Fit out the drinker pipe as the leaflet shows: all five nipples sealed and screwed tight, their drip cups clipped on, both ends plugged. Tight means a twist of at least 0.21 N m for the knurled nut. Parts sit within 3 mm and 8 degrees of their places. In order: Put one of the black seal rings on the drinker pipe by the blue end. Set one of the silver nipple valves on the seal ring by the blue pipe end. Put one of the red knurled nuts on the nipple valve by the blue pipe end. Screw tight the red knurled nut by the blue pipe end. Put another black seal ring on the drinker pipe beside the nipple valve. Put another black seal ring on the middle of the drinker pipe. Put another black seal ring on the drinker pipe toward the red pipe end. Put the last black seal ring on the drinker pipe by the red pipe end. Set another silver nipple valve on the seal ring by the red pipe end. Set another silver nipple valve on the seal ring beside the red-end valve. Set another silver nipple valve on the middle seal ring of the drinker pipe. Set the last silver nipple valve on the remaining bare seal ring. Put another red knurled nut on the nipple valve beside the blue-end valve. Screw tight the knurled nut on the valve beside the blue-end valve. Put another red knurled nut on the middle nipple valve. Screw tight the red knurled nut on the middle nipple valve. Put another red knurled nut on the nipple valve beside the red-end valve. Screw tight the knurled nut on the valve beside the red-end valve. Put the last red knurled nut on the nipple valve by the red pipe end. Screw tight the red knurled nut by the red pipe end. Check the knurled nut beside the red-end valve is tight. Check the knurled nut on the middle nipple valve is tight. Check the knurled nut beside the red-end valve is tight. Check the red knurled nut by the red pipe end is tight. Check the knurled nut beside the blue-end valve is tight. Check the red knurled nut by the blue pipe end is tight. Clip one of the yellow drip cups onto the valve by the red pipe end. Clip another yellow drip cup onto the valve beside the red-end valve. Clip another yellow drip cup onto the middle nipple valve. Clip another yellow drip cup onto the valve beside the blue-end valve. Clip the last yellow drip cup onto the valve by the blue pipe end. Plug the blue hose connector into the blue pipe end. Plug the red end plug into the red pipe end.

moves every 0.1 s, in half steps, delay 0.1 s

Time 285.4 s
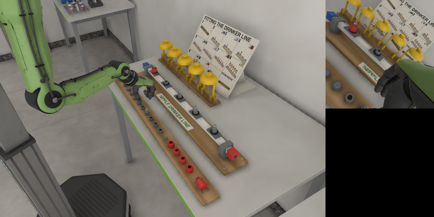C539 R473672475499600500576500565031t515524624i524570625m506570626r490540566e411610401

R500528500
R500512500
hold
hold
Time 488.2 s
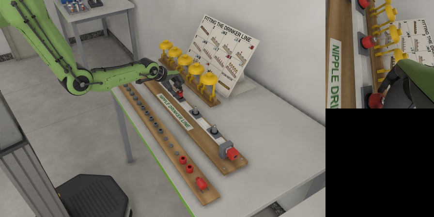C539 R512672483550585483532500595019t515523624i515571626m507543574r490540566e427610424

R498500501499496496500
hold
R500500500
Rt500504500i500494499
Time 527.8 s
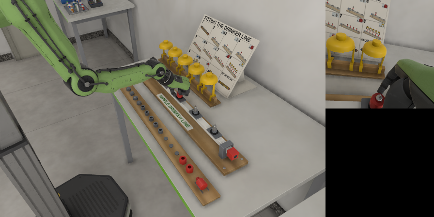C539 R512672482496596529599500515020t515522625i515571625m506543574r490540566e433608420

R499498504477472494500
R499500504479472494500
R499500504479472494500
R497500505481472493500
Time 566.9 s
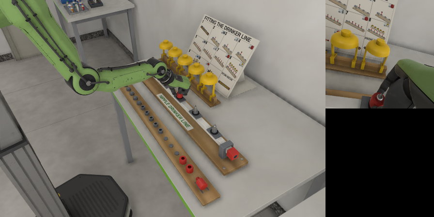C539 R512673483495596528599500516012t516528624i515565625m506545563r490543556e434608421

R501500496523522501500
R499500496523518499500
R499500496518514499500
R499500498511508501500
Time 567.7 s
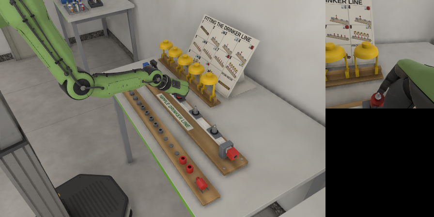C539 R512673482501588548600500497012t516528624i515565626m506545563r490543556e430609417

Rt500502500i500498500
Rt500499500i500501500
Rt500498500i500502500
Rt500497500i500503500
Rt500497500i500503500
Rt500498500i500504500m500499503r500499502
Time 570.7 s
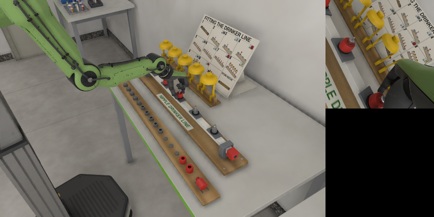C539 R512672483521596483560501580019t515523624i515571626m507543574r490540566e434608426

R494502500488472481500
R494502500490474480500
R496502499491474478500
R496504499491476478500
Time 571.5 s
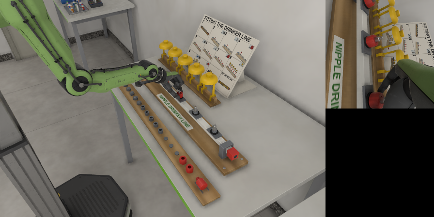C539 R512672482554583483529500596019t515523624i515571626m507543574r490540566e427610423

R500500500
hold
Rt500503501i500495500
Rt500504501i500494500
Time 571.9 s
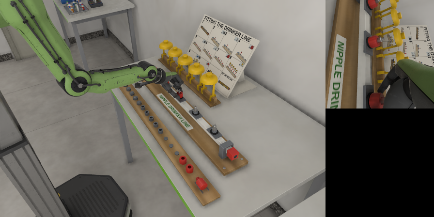C539 R512672483556582484527501596019t515523624i515571626m507543574r490540566e426610423

Rt500505500i500494500
Rt500506500i500499500
Rt500506499i500499499
Rt501504499i501492498
Rt501511497i502484496m500500498r500500498
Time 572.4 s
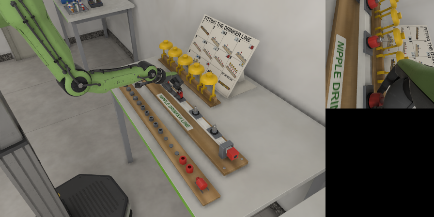C539 R512672483555582484528501596013t515528625i515568626m507543574r490540566e426610423

Rt502518494i503477493m500500497r500500497
Rt502520494i503477493m500500497r500500497
R500498500502506508500i504479493m500500497r500500497
R502498499505514515500m500500497r500500497
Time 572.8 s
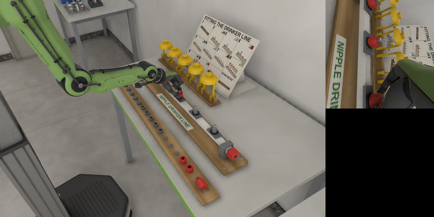C539 R512673483556582484527501596011t515529624i515565626m507543571r490540563e426610423

R504498499506520521500m500500497r500500497
R504498499508522520500m500500497r500500497
R504500499508524520500
R504500499511526522500m500500497r500501497
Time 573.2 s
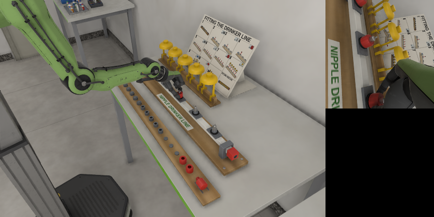C539 R512672483543588482539500592011t515529625i516565626m507543567r490540559e429609425

R504500499510526520500
R504500499510526520500
R504500499510526518500t503520494m500501498r500501499
R504500499512526517500
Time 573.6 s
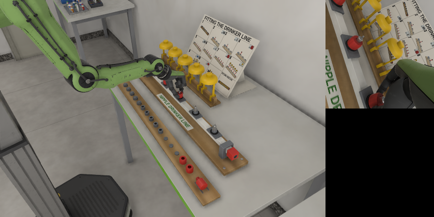C539 R512672483527595482555500584011t514529625i516565626m507543565r490541557e433608426

R504500499513528515500
R504498499513528515500
R501498497513528515500t504520493r500501500
R501500497514528512500
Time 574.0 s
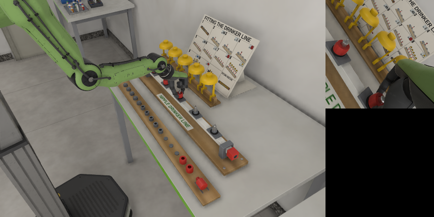C539 R512672483513598487570500571011t514529625i516565626m507544563r490542556e435607426

R501500497514528512500
R501500497516528512500
R502500499516528510500
R502500499516528510500
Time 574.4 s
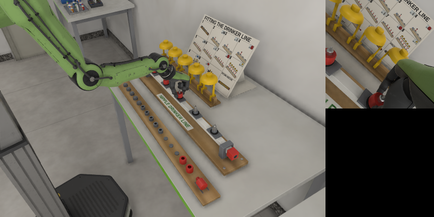C539 R512673483502600496583500556011t515529624i516565626m507544563r490543556e436607426

R502498499518528509500
R501498497518528509500t505520494i502480493m500501500
R501498497519528507500
R501500497519526507500
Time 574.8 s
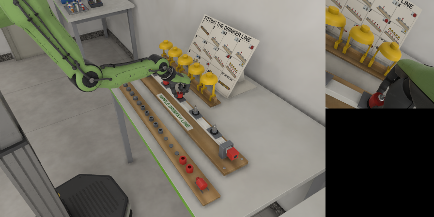C539 R512673482496600508592501538011t515529624i516565626m507545563r490543556e436607424

R501500497520526504500
R501500497520526504500
R499500498522526504500
R499500498524526503500
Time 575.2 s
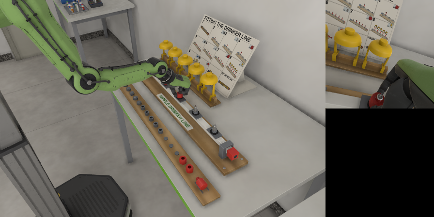C539 R512673482495597523598500521011t516528624i515564625m507545563r490543556e434608422

R499500498524524503500
R499500498523522501500
R499500498521518500500
R499500498519514500500
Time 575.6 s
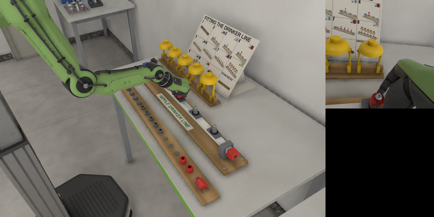C539 R512673482498592540600500504012t515528624i515564625m507545563r490543556e432609419

R500498500513510500500
hold
hold
Rt503516496i502485496
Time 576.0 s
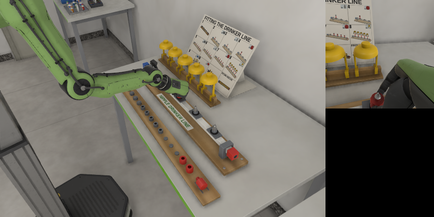C539 R512673482501588548600501496011t515528624i515564625m507545563r490543556e430609417

Rt501505499i500495499
Rt500499500i500501500
Rt500498500i500502500
Rt501498500i501503500
Rt501497500i500504500
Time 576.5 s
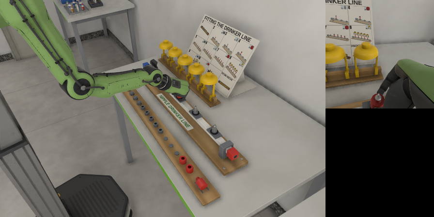C539 R512672483501588548600500497016t514525625i515566626m507545563r490543556e431609417

Rt501497500i500504500m500499505r500498504
Rm500498507r500499505
Rt500499500m500498508r500499505
Rm499500506r500499505
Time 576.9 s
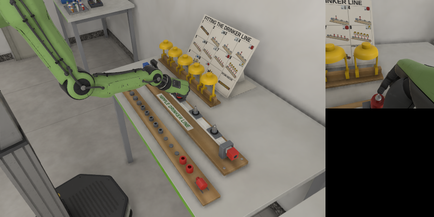C539 R512672483501588548600500497020t515522625i515570626m507544569r490542560e431609417

R498502501498498501500r500499505
R498500501489492499500t500501500m500500502
R501498504481484500500
R502496506477480499500m500500501
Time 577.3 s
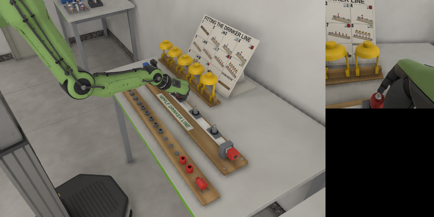C539 R512673482500590544600500500020t515523625i515571626m506543573r490541566e431609418

R502498506474476498500
R499500504474474498500
R499498504476474497500
R499498504476474497500
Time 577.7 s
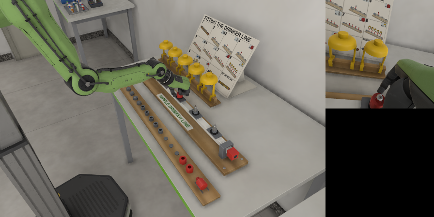C539 R512672483495596527599500517019t515523625i515571626m506543574r490541566e433608421

R499500504477472494500
R499500504479472494500
R499500504479472494500
R499500504481470491500
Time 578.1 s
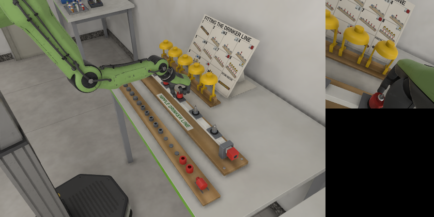C539 R512673482495599511593501536019t515523625i515571626m506543574r490541566e435607424

R497500505482470491500
R497500503482470491500
R499498504484470488500
R497500503484470488500
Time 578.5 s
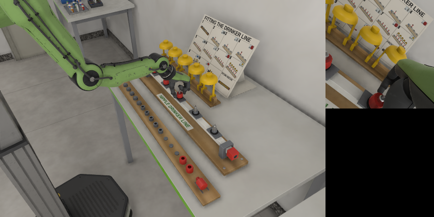C539 R512672483501600497584501555019t515523625i515571626m506543574r490541566e436607426

R497502503484470488500
R496500501486470488500
R496500501485472486500
R494500502487472485500
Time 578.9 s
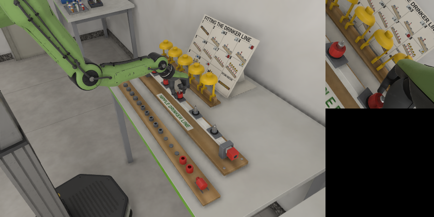C539 R512672483512598487570501571019t515523625i515571626m506543574r490541566e435607427

R496500501486472483500
R496500501488472483500
R496502501488472481500
R494504500488472481500
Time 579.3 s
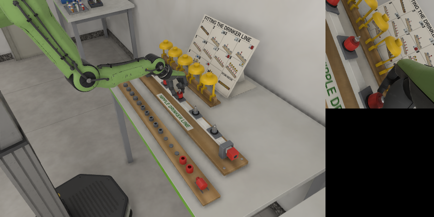C539 R512672483527595482555500584019t515523625i515571626m506543574r490541566e433608426

R494502500487472479500
R496502499489474478500
R496502499491476478500
R496502501493478477500
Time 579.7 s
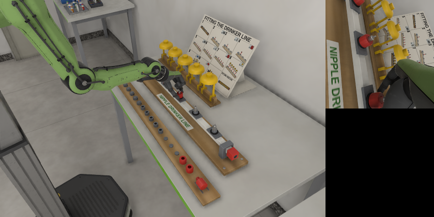C539 R512673482544588481537501593019t515523625i515571626m506543574r490541566e429609425

R496502501494482481500
R497502499496490489500
hold
R500500500
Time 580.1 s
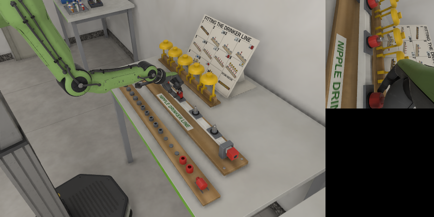C539 R512673483556581484527500596019t515523625i515571626m506543574r490541566e427610423

hold
Rt500505500i500495500
Rt500506500i500494500
Rt500506500i500494500
Rt500502500i500499500
Rt500506498i500492498m500500499
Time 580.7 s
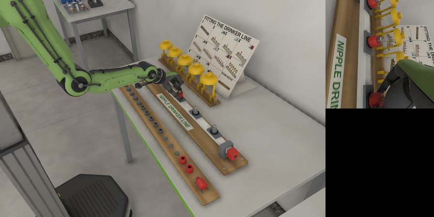C539 R512673483556581484528500596012t515528624i515567626m506543573r490541566e426610423

Rt501513496i502485496m500500497r500500497
Rt502519494i503480493
R501498502502506508500m500500497r500500497
R503498501505514515500t502519494i503480493m500500497r500500497
R503496501506520521500t502521493i503480493m500500497
R502496499508522520500m500500497r500500497
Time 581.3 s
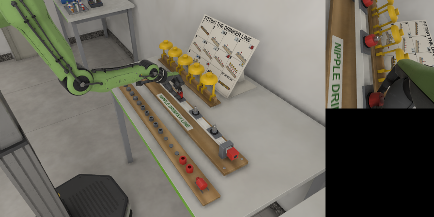C539 R512673483549585482533500594011t515528624i515565625m506544569r490541561e428610424

R503496501508524520500m500500497r500501497
R503496501510524520500t503520494m500500497
R503496501510526520500m500500497r500501497
R502496499512526519500
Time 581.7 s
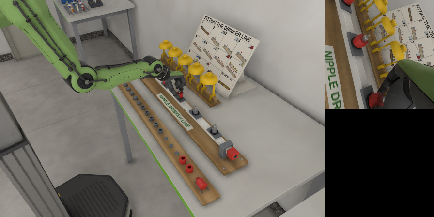C539 R512673483533593482549500587011t514528624i515565625m506544565r490542558e431609425

R504498499512528517500t504521493m500501498r500501498
R504498499512528517500
R504498499511528515500t505518495i503484495m500501499
R504498499513528515500t504512497i502489497
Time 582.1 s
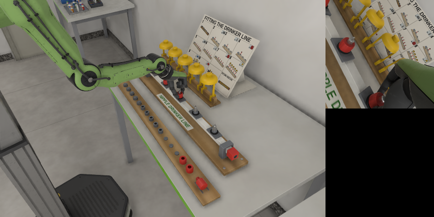C539 R512673483517597485565501576011t513528624i515565625m506545563r490543556e434608426

R504498499514528512500t504510498i501491498
R502498499514528512500
R502498499514528512500
R501498497516528512500i501491498
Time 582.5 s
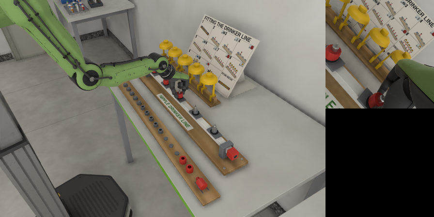C539 R512673483505600492579500562012t514528625i515565625m507545563r490543556e436607426

R501498497516528510500
R501498497516528510500
R501500497518528509500
R501500497517528507500
